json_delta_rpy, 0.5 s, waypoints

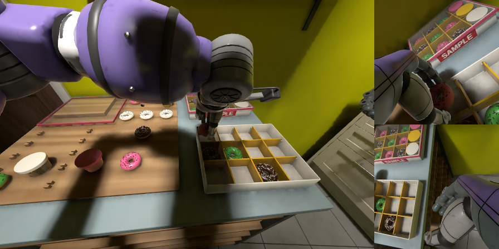R 411 -440 181, -41 68 -61, 81 -3 -59, 39, tips 15 20 124, 21 74 125, 4 74 125, -12 75 122. L 500 -88 69, 0 0 -100, -100 1 0, 50, tips 14 -13 124, 24 -77 125, 7 -78 125, -10 -42 59. Base. Camera 221 -6 323, 76 -5 -65, -7 -100 0

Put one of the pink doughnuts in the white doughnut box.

{"right": {"position": {"x": -0.2, "y": 0.5, "z": 0.4}, "rotation": {"roll": -0.5, "pitch": -0.3, "yaw": 0.0}, "thumb": {"thumb_x": 0.1, "thumb_y": 0.0, "thumb_z": 0.1}, "index": {"index_x": 0.0, "index_y": 0.2, "index_z": 0.0}, "middle": {"middle_x": 0.0, "middle_y": 0.2, "middle_z": -0.5}}, "left": {"position": {"x": 0.7, "y": -4.1, "z": -3.4}, "rotation": {"roll": -0.1, "pitch": -0.1, "yaw": 0.0}, "grip": 0.37, "thumb": {"thumb_x": -0.3, "thumb_y": -6.1, "thumb_z": -0.8}, "index": {"index_x": -0.8, "index_y": 1.9, "index_z": -0.7}, "middle": {"middle_x": 0.0, "middle_y": 3.6, "middle_z": -0.8}, "ring": {"ring_x": 0.0, "ring_y": 0.9, "ring_z": 0.5}}, "base": {"forward": 0.3, "left": -0.3, "turn_left": 0.0}}
